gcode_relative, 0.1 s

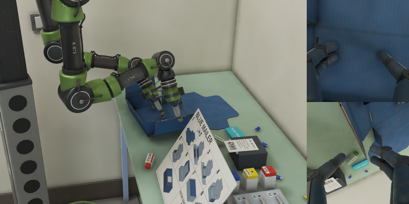R 464 -234 155, 40 17 -90, 35 88 32, 44, tips 0 -31 145, 12 30 147, -12 30 147. L 502 17 22, 38 2 -92, -7 -100 -5, 76, tips 0 47 146, 12 -46 147, -12 -46 146. Base. Camera -297 -1551 1043, 39 79 -48, 90 -44 0

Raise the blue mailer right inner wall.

T1 G91 G1 X6.3 Y4.0 Z4.4 A3.9 B-1.8 C-5.9 S48.0
T2 G91 G1 X0.0 Y0.0 Z0.0 A0.0 B0.0 C0.0 S80.8
